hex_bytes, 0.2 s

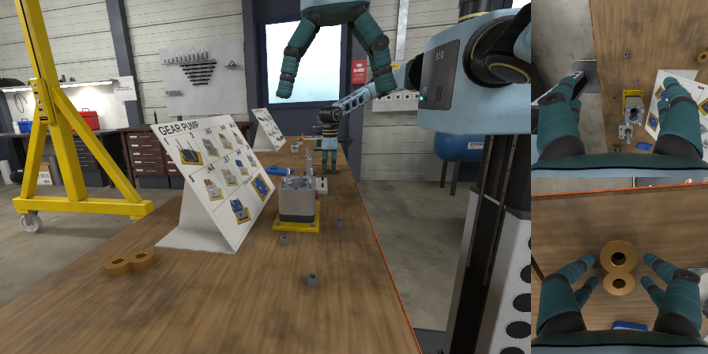R 256 273 1054, 0 100 0, -26 0 -97, 63, tips 19 -40 131, 19 40 131, -19 40 131, -19 -40 131. L 92 -20 371, 0 100 -1, -98 0 22, 112, tips 19 66 131, 19 -66 131, -19 -66 131, -19 66 131. Base. Camera 294, -1 27 96, 100 5 0

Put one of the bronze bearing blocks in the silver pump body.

80080080080080080084C80080080080080080080080080080080080080080080080080080000E800800800800800800800800800800800800800800800
